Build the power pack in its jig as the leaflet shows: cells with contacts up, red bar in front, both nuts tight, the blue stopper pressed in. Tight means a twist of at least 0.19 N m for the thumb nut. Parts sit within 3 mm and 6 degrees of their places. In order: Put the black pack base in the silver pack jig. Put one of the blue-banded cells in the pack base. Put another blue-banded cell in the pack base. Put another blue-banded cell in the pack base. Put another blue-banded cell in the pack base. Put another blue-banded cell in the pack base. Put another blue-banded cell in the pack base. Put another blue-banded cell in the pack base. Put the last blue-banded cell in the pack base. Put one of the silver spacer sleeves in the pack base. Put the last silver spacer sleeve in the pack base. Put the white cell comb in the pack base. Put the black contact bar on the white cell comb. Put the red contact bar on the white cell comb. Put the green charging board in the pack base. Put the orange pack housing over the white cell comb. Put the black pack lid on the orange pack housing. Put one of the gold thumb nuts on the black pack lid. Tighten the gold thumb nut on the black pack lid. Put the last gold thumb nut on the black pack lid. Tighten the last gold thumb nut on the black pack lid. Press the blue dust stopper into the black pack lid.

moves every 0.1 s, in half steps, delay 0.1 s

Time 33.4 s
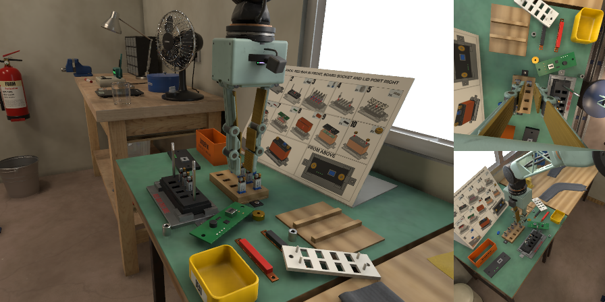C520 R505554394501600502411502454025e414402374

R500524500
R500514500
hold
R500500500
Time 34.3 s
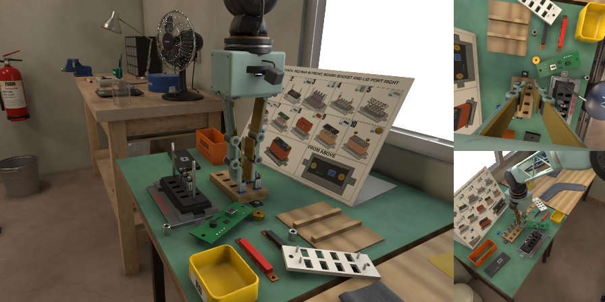C520 R505559394502600502411503454016e415404374

hold
hold
R500482500
R500464500
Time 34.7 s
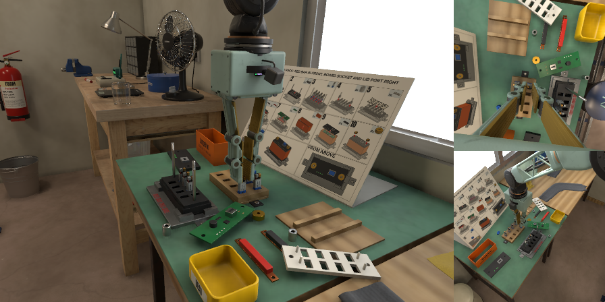C520 R505558394502600502411503454015e415404374

R496450500
R487452498
R460466492
R432486484
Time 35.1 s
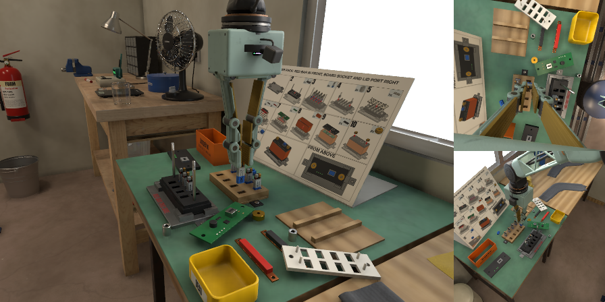C520 R503549394503600502411504454015e412398373

R416498474
R413498469
R428500468
R447508474
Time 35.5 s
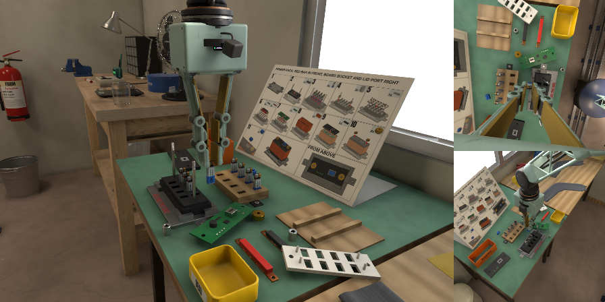C520 R486548389505600502411505454015e403385371

R471516484
R488522495
R500516500
hold
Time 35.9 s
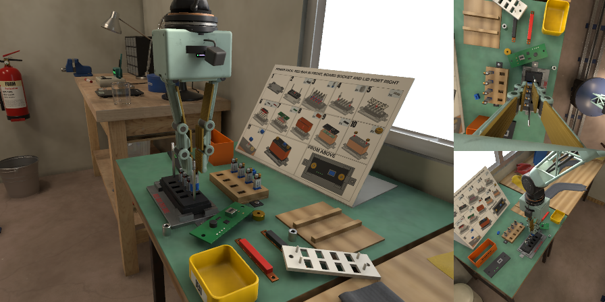C520 R481551386502600502411503454015e401383369

hold
hold
R499506498
R501510497
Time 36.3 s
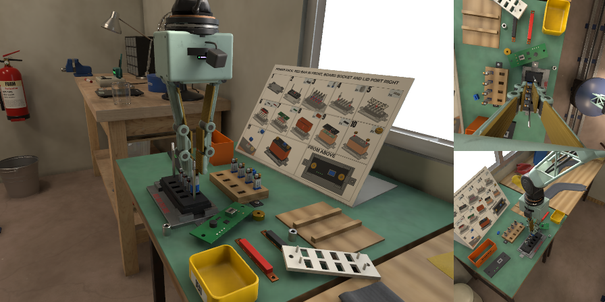C520 R481552386502600502411503454015e402384369

R502514499
R500514500
R500514500
R500512500
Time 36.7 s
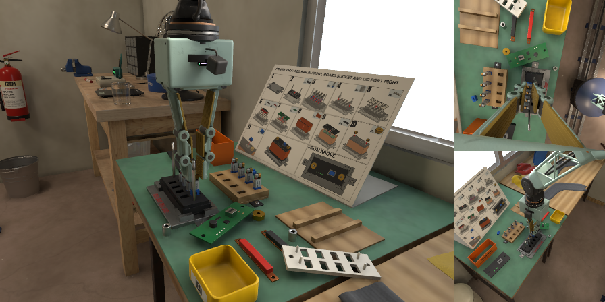C520 R481554386502600502411503454015e403385369

R500512500
R500510500
R499506498
hold
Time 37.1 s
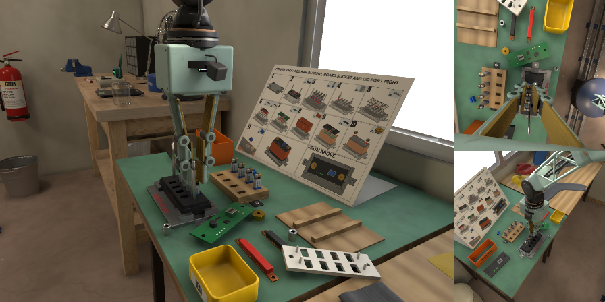C520 R481557386502600502411503454015e404386370

R500500500
hold
R500500500500500500514
R500500500500500500510
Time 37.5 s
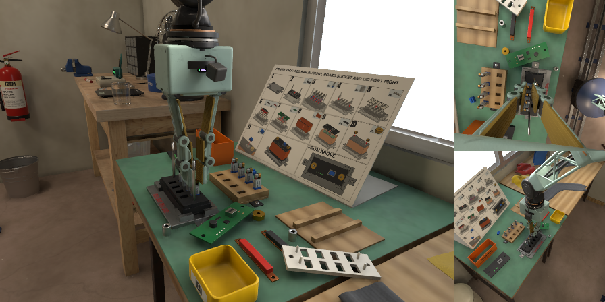C520 R481557386502600502411503454015e404386369

R500500500
hold
hold
hold
R500486500
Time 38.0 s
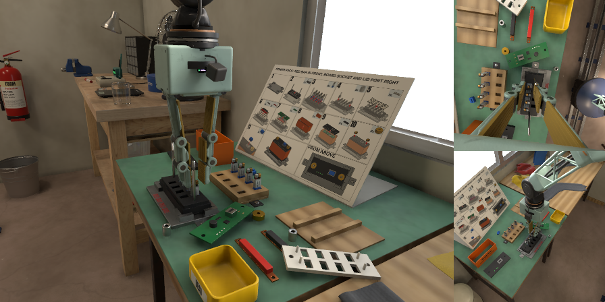C520 R481557386502600502411503454025e404386369

R503472501
R515468508
R536476517
R562490526
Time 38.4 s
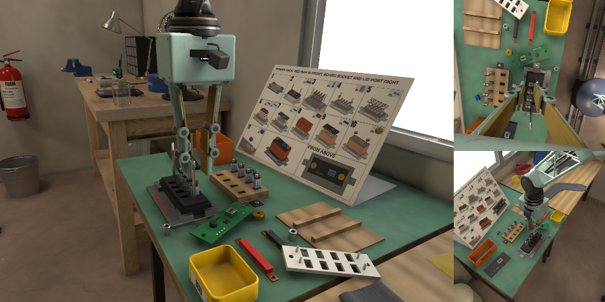C520 R483552387503600502411503454025e403384369

R580498532
R590504536
R588502537
R580500535
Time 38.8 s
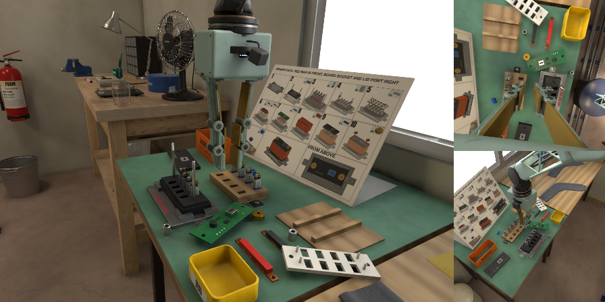C520 R500551393501600502411502454025e409394372

R570502529
R552510520
R534518513
R517524507
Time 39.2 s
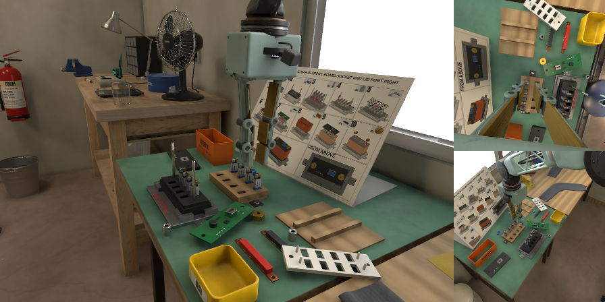C520 R513552398501600501411501454025e416406376

R506526503
R501526502
R500524500
R500514500
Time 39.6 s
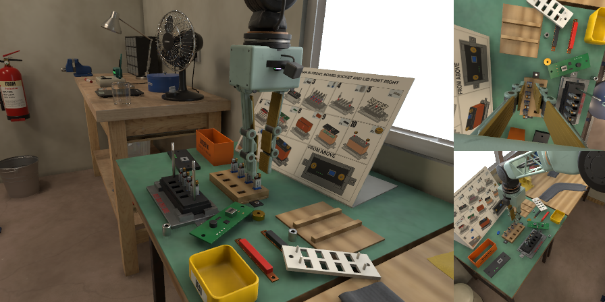C520 R514557399502600502411502454025e419411376

hold
hold
R500500500500500500483
R500500500
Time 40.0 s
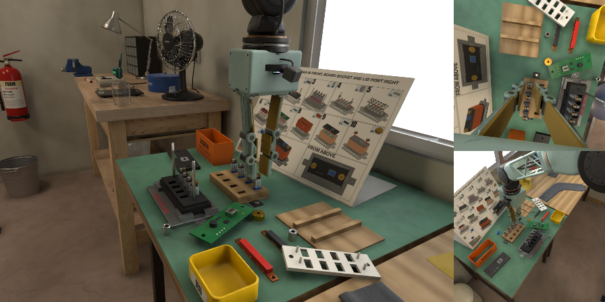C520 R514558399502600502411503454025e419411376

hold
hold
hold
hold
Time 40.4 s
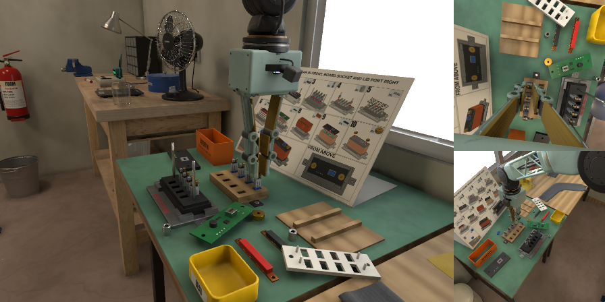C520 R514558399502600502411503454015e419411376

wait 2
R500484500
R500466500
R498450501
R499446503
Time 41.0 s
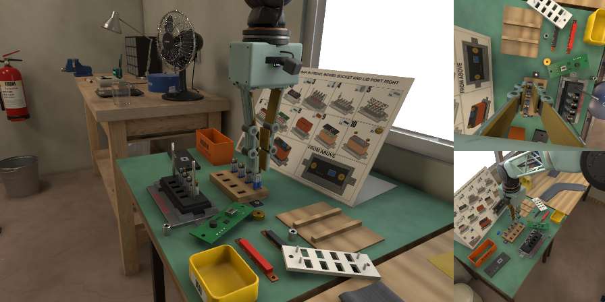C520 R514553399503600502411503454015e418409376

R496446502
R489450497
R462470488
R432490482
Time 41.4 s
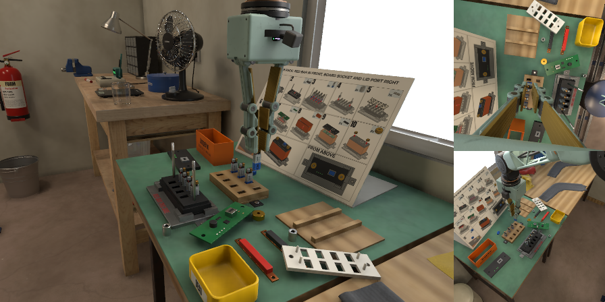C520 R512543399503600502411503454015e414402375

R413502476
R405500471
R407500461
R410498455
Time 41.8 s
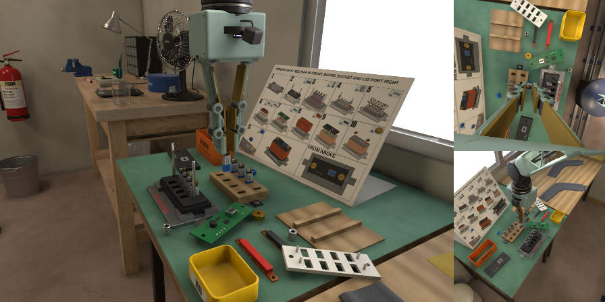C520 R494543394505600502411505454015e405388373

R422498456
R435500462
R455508472
R472516481
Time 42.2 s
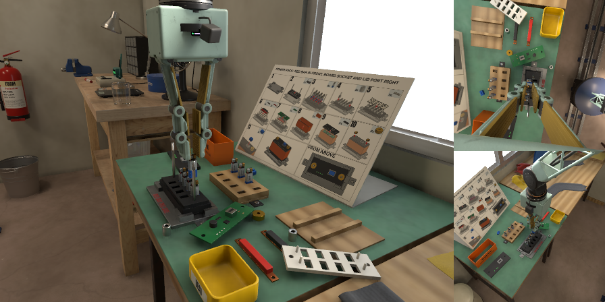C520 R478543385504600503411505454015e396377368

R488526490
R496528497
R502528499
R500526500
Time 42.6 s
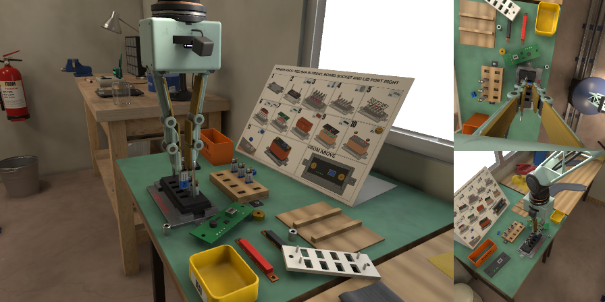C520 R476548383502600502411503454015e397378367

R500516500
hold
R500498500
hold
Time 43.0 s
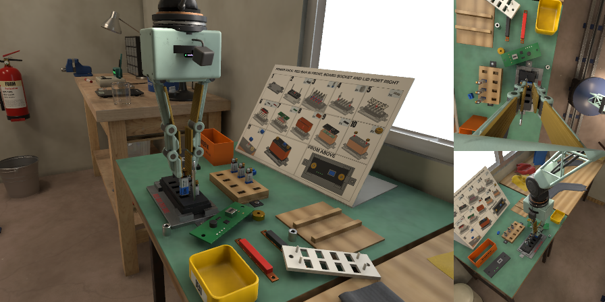C520 R476551383502600502411503454015e399380368

hold
R500504500
R499508498
R499512498
R500512500
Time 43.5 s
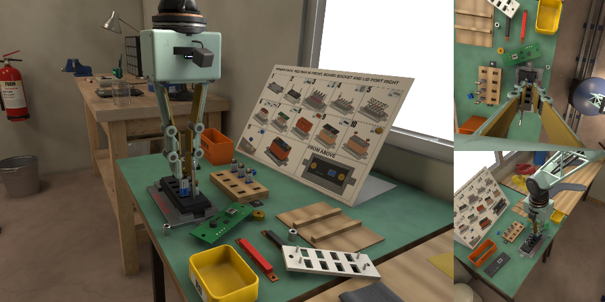C520 R476552383502600502411503454015e400381368

R500514500
R498514501
hold
hold
